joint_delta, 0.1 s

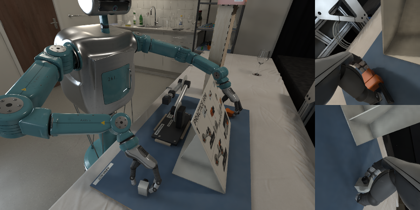R joints 83 58 -92 109 28 -63 44, 579 -316 41, 13 -41 -90, 95 30 0, 51, tips 15 14 124, 21 80 125, 4 79 125. L joints 85 40 -82 58 75 -42 8, 709 322 39, 0 0 -100, -98 21 0, 70, tips 15 -5 124, 21 -90 125, 4 -90 125. Torso joints 190. Base. Camera 789 -555 558, -47 71 -53, 83 56 1

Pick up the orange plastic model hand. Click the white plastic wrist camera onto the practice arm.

R499501500502499500501499t500502501i500499500m500498500 L500500500500500500500499t500499500i500502500m500501500 B500500500
